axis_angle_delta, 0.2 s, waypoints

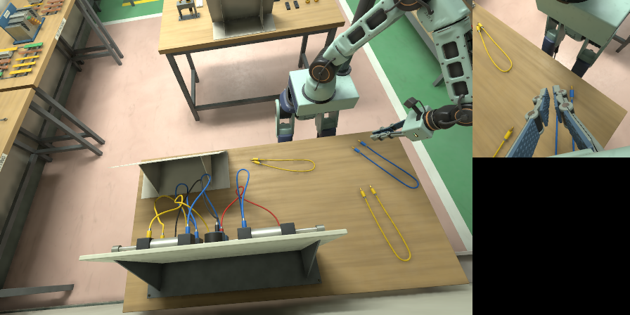R 312 150 174, -33 -38 -86, -79 61 4, 10. Base. Camera 739 -357 967, -46 -6 -89, 9 99 -11

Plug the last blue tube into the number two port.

position: -1.0 -0.6 -6.1; rotation: 0.05 0.09 -1.00 10.5; gripper: 2.6
base: 0.0 0.0 0.0
